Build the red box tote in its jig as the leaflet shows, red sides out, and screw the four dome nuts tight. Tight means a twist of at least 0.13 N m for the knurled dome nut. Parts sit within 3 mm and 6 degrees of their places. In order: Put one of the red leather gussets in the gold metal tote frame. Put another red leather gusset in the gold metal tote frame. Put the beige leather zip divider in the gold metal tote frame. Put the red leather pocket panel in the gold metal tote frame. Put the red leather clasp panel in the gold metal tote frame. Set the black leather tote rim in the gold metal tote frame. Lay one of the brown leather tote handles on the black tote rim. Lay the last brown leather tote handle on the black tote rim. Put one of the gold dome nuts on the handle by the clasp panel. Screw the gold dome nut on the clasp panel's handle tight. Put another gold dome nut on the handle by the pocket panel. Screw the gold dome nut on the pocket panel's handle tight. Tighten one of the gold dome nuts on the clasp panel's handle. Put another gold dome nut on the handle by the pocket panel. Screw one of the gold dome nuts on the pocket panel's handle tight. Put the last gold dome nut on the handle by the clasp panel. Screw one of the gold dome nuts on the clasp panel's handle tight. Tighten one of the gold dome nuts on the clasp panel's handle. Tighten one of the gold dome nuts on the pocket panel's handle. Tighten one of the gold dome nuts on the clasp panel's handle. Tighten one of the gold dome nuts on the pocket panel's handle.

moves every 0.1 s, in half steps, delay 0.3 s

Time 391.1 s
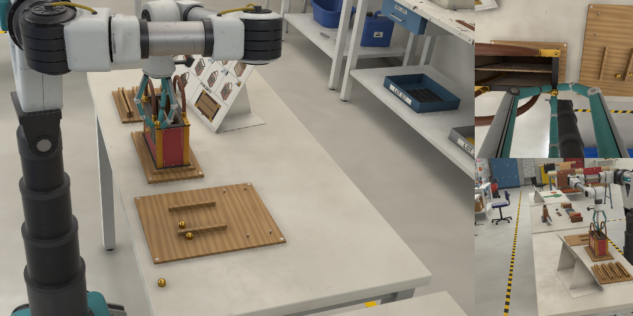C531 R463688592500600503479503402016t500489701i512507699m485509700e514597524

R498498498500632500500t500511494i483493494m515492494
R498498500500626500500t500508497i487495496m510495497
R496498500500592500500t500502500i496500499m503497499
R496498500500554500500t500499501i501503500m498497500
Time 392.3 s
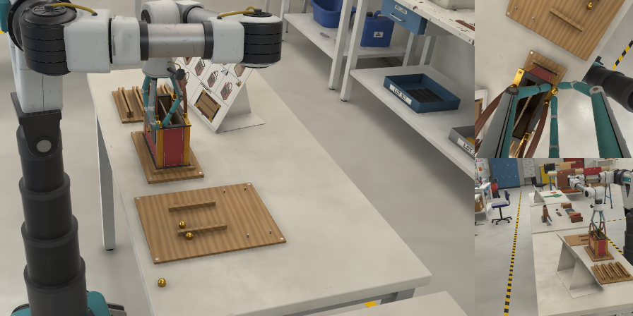C531 R461688589502600502403503475025t500484700i518508699m481511699e515598524

R498498500500384498500m505498500e500488498
R498498502500368500500m504498500
R498498502500364500500
R496498500500370500500t500503500i498499500
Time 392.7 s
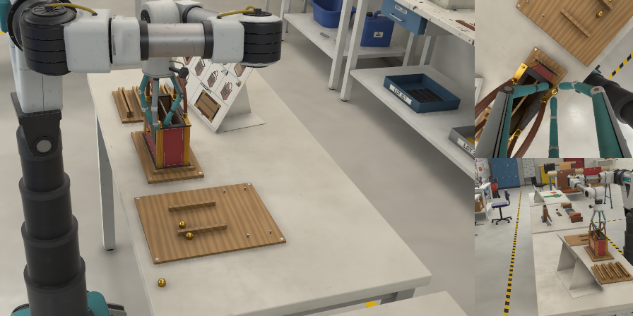C531 R462688589502600502413503451028t500481699i517510699m481511699e514598524

R496498500500406500500t500505500i497498500m504498500
Rt500505500i497498500
Rt500501500i497498500m504498500
Ri497498500m500500501
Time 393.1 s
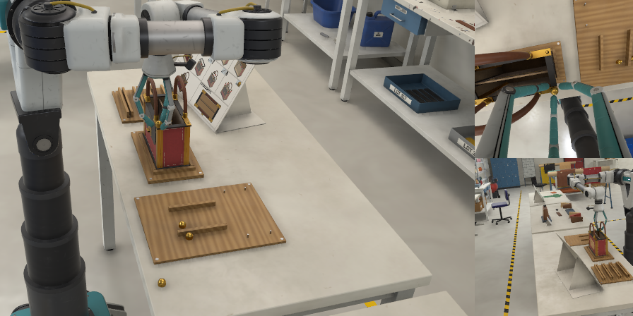C531 R463688591500600503468503405023t500483700i516509699m484509699e514596524

R496498500i497498501m500500499
Ri496498501m500500499
R496498500500502500500t500505498i496498498m506497498
R496498500500508500500t500509497i491495496m511494497
R496498500500542500500t500513496i487493494m515491495
